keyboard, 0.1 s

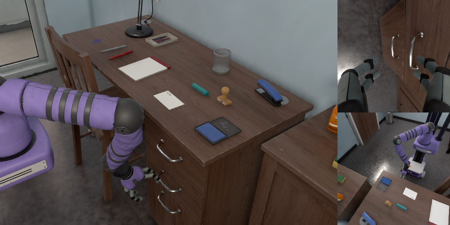R -89 1068 958, 41 86 29, 71 -50 50, 82, tips 18 -41 147, 18 58 145, -18 54 145, -18 -40 147. Camera 1159, 0 58 81, 100 -1 0

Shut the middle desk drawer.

> a4 r10 s3 x15
